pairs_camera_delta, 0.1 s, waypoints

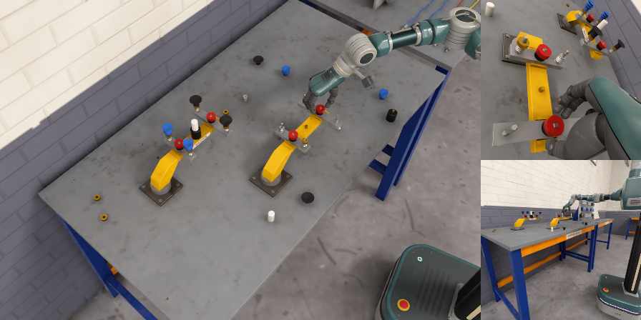R 252 -169 1534, 1 58 82, -96 23 -16, 35, tips 14 22 125, 23 72 126, 7 72 126, -10 40 66, -22 39 59. Base. Camera 2155, -2 -58 -82

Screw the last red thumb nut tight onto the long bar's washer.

position x=+0 y=+4 z=+2 rotation rx=-0.3 ry=-9.9 rz=-14.6 thumb thumb_x=+0 thumb_y=+0 thumb_z=+0 little little_x=+1 little_y=-1 little_z=-1 | base forward=+0 left=+0 turn_left=+0.0
